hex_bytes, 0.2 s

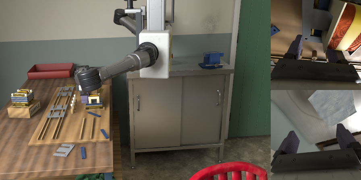R 176 420 2413, 0 100 0, -16 0 -99, 94. L -318 649 1625, 0 100 0, 6 0 -100, 63. Base. Camera 703, -1 35 94, 100 2 0

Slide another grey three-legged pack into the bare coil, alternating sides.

80080080080080080000080B83C80D8008008006F2800800800
